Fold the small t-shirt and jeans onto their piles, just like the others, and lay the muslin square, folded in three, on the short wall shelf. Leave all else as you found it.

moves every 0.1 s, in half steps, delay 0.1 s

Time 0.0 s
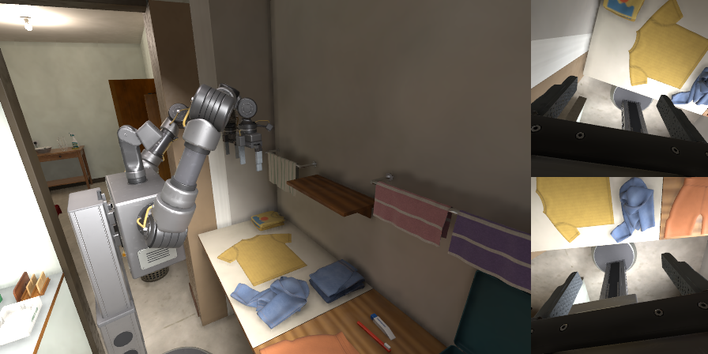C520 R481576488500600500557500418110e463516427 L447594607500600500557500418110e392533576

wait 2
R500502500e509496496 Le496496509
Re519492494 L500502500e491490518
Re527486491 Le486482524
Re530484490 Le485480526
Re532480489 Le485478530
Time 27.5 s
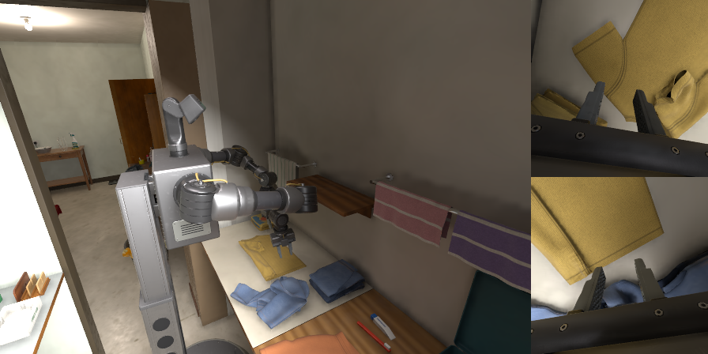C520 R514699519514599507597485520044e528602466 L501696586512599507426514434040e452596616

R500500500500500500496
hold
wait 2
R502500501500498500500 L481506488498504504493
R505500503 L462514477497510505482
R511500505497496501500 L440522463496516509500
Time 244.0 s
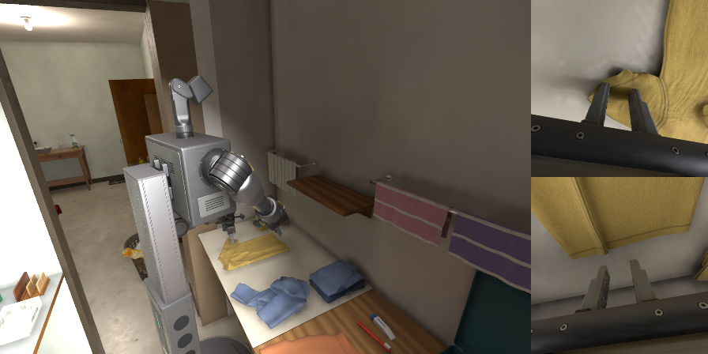C520 R508705579538591519455500589030e501633498 L437722588503600502529501404027e380660534

L500502500500500500497
L501502498500500500496
L501500498500500500509
hold
L498502499500500500496
L499502497
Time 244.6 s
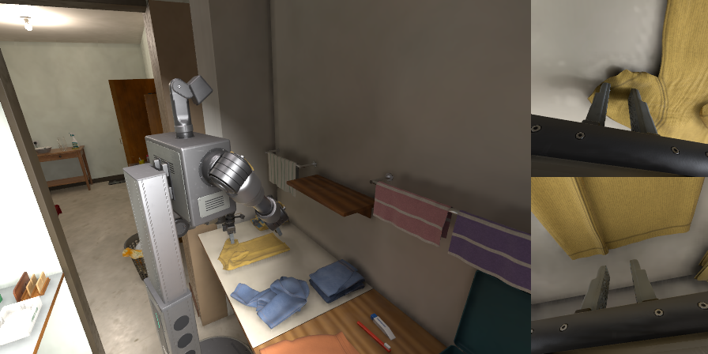C520 R508705579538591519455500589030e501633498 L437721588503600502529501404026e380660533

L500502496500500500490
L503502495
L503502495500500500493
L504502493
L502502492500500500497
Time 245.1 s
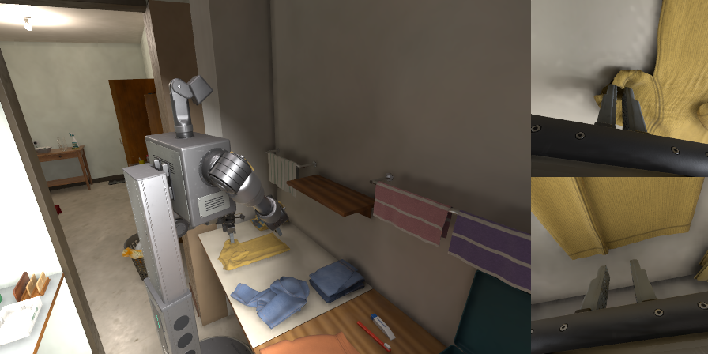C520 R508705579538591519455500589030e501633498 L438722587503600502529501404004e380660533

L502502492
L501502494500500500497
L503502495
L503502495
L503502495
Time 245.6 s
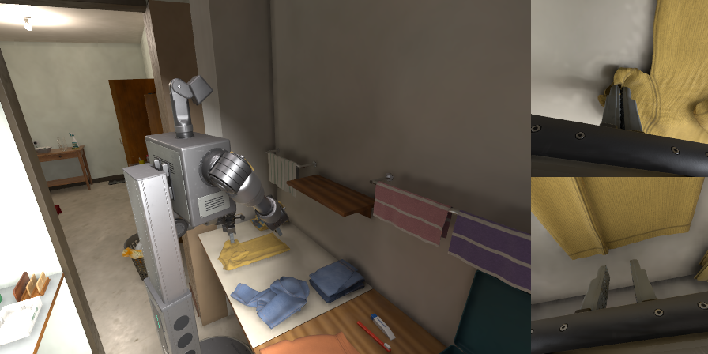C520 R508705579538591519455500589030e501633498 L438721586503600502529501404002e379660533

hold
hold
L501502498
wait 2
L504490493501498498500
L506476487500496496500
L508462484500494496500
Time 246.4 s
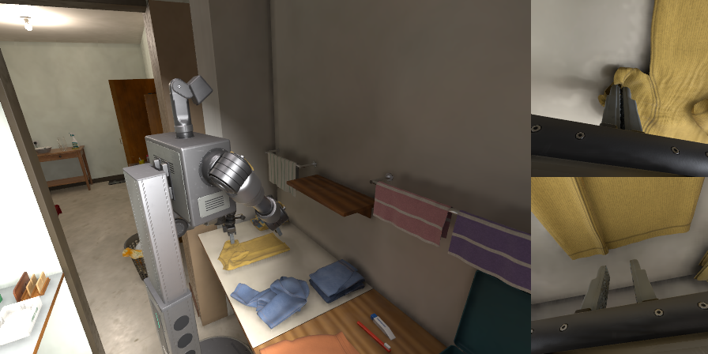C520 R508705579538591519455500589030e501633498 L438720585504600502529501404002e378659533

L510454480503492495500
L513452478503492495500
L515454474503492495500
L517456470501492494500
L517458466502492492500
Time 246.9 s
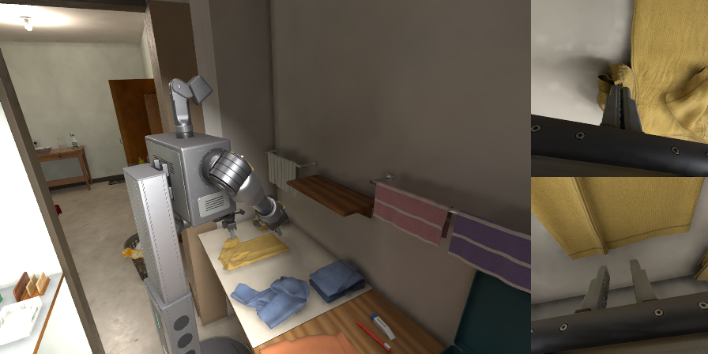C520 R508705579538591519455500589030e501633498 L441709579508600505536502407002e371659536

L518462460502490492500
L519466453502490492500e474496534
L519472453501490494500
L521480454498490495500
L521494454499490497500
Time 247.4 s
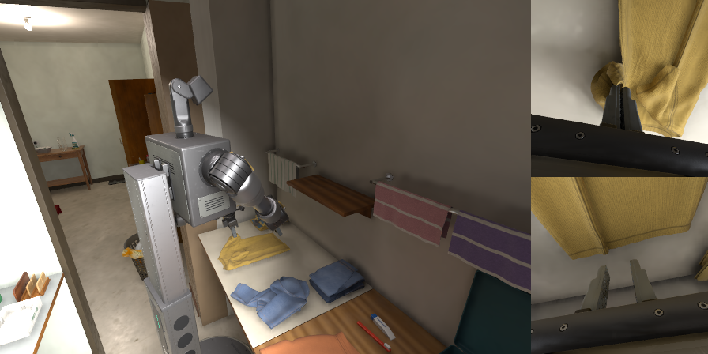C520 R508705579538591519455500589030e501633498 L446701569513599508543501410002e366658544

L519506453498490499500
L519516453498490499500
L520518456496488498500
L518522460496490498500
L515524461498490499500
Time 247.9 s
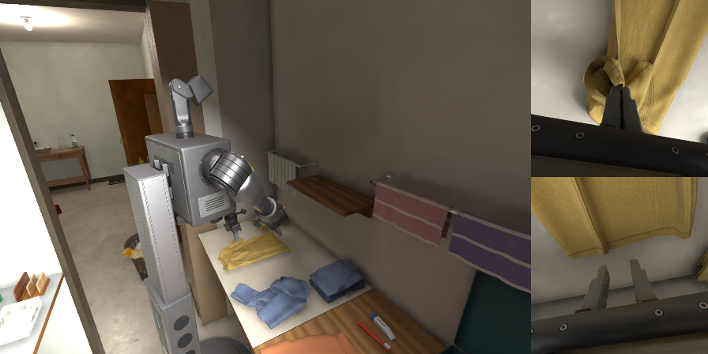C520 R508705579538591519455500589030e501633498 L451703558514599507551499414002e367658549

L516528463498492499500
L515530465497492501500
L512532466496492504500
L512530468496492504500
L510526476497494505500
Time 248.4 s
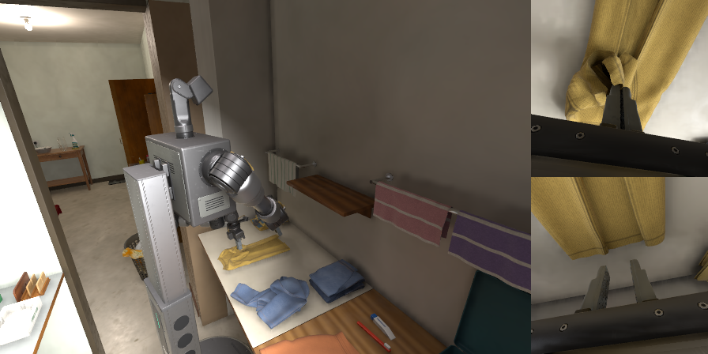C520 R508705579538591519455500589030e501633498 L454711550512599506557498418002e372659548

L508520479496494503500
L505512489
hold
hold
hold
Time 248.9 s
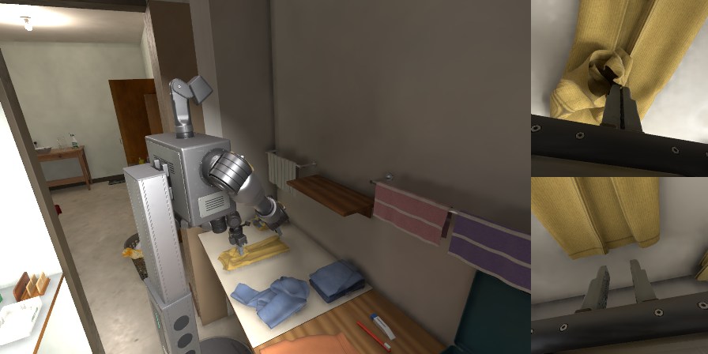C520 R508705579538591519455500589030e501633498 L456714546510599505560498420002e373659546

hold
L502500496
L504502491
L506504487499500502500
L506504487499500502515
L504502488500500500507
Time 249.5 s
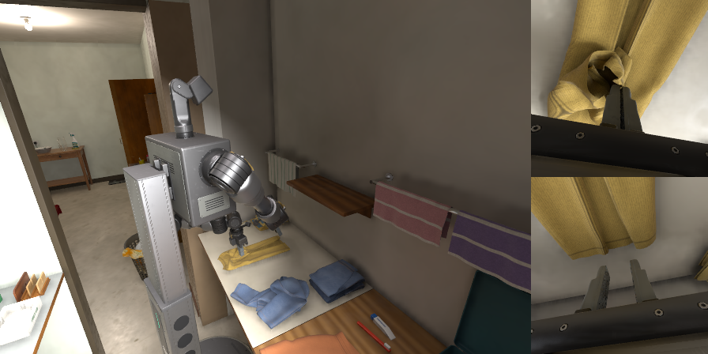C520 R508705579538591519455500589030e501633498 L457715545509599505560498420002e375659546

L503502490500500500520
L504504493
L505504494500500500514
L503502495
L504500493
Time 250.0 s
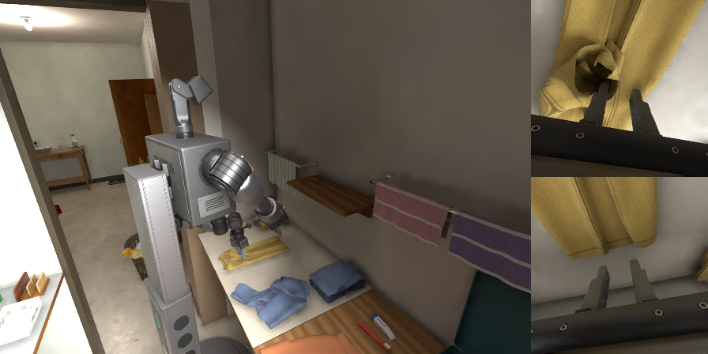C520 R508705579538591519455500589030e501633498 L457716543510599505560498420030e376659547

L505502489
L508502484
L512504477
L515504470
L515504470
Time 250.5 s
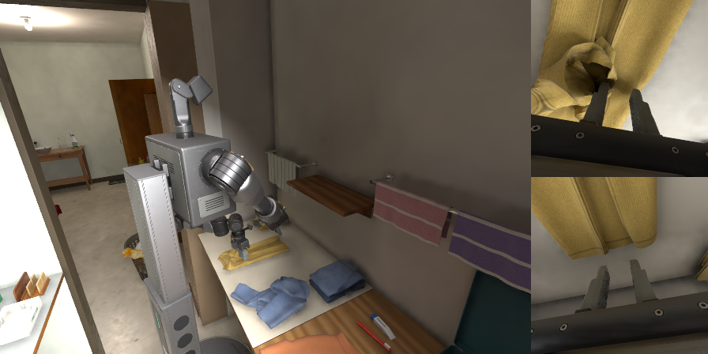C520 R508705579538591519455500589030e501633498 L460716538510599505560498420030e379659547

L513502473
L509500478
L507498486500502500504
L504490496500504500500
L506480505501510498500
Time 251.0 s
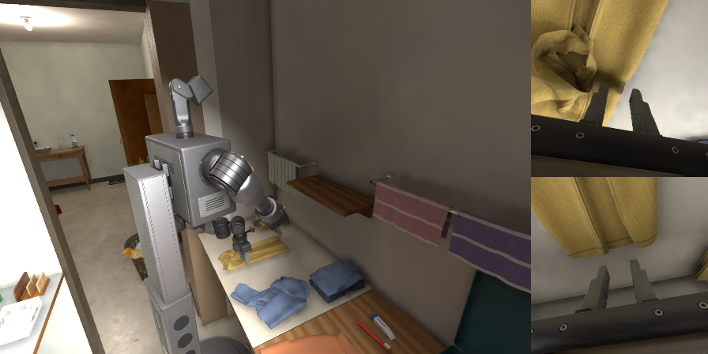C520 R508705579538591519455500589030e501633498 L462716534509599505559499419034e382660548

L507466513504516497500
L509458518504520497500
L508460520504520497500
L507466517503516499500
L504480509503510499504
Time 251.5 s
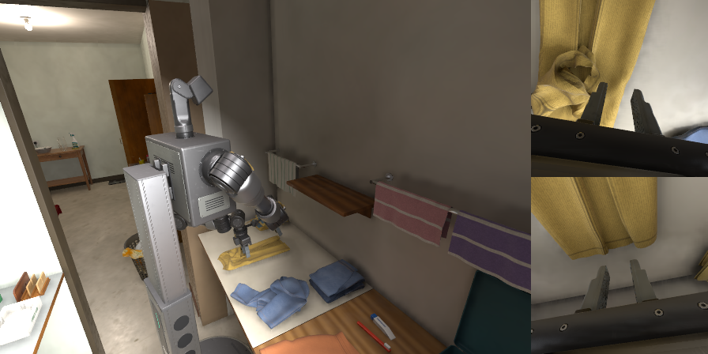C520 R508705579538591519455500589030e501633498 L464707538512599506546500411034e383659552

hold
hold
hold
L500500500500500500497
hold
hold
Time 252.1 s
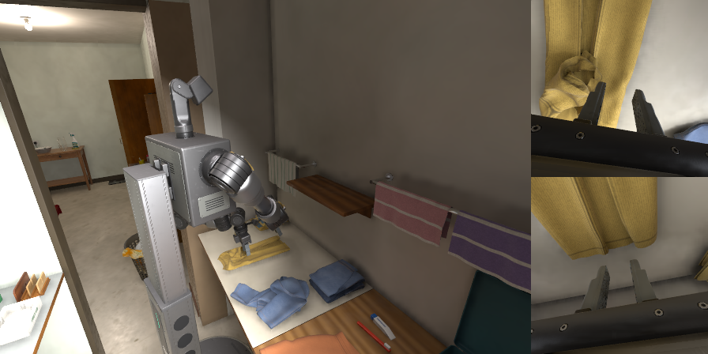C520 R508705579538591519455500589030e501633498 L464706538513599506545500411035e383659553

R502500496502504501500
R503502495503510504500
R504502493502516505500
R504502493503518508500
R503500490503522508500
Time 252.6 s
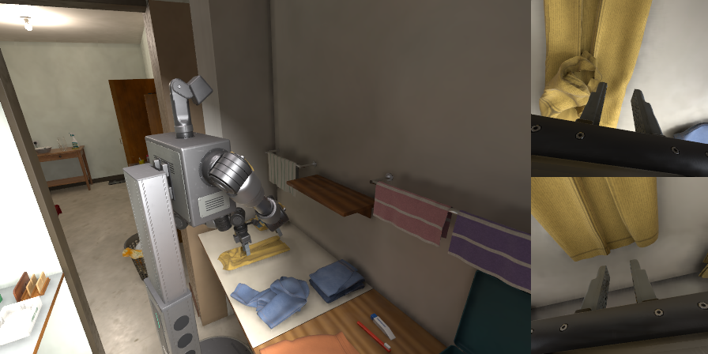C520 R508705578537591517462498592030e501634497 L464706538513599506545500411035e383659553

R504502488502524510504
R504500488504526511500
R504502487504528511500
R505502485504530511497
R505504485503532513500
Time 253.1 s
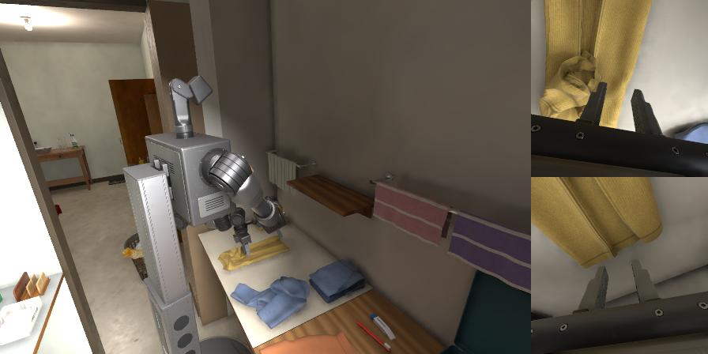C520 R509705575532594512483493598034e499637495 L464706538513599506545500411035e383659553

R505504485504534513500
R504504484504534513500
R504502484504536513500
R504502482506536514500
R506500483506538514500
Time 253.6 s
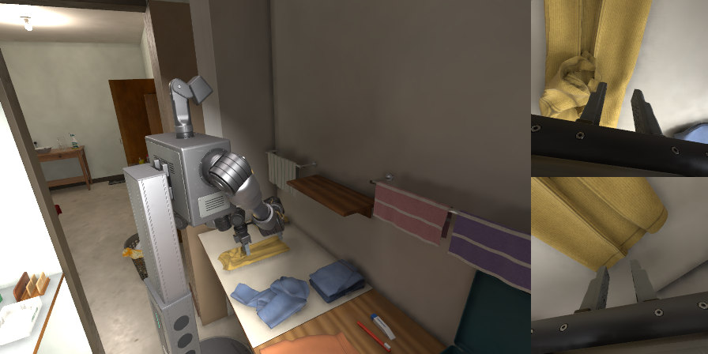C520 R510706572523597508513489599031e496640492 L464706538513599506545500411035e383659553

R507502481504536513505
R505500485504536513500
R504502484504534513500
R502502492504524511497
hold
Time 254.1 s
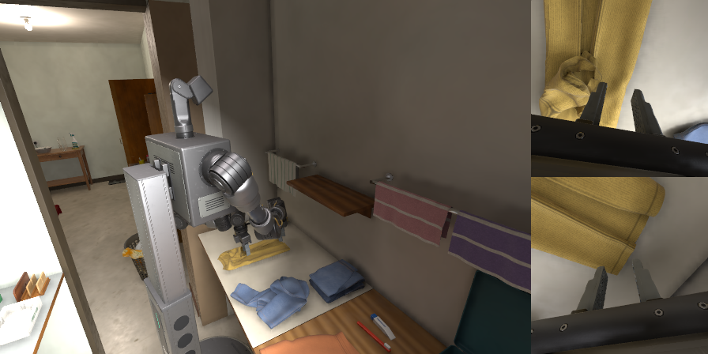C520 R512706568514599507543488589036e493643489 L464706538513599506545500411035e383659553

R500500500500504500500e509494504
R503500495501512503500
R505500489502524510500
R505502485504534513500
R503502486504534513500
